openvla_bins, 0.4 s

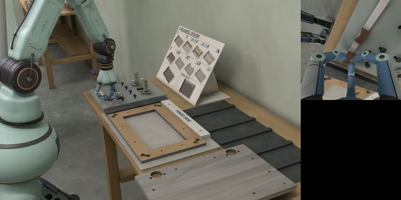R -184 -4 1679, 5 91 41, 92 -21 34, 16, tips 0 -18 133, 13 9 131, -12 8 131. Base. Camera 699, -5 -91 -41

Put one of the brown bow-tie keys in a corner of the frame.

128 121 125 128 128 128 22 128 128 128 128 128 128 128 128 128 128 128 128
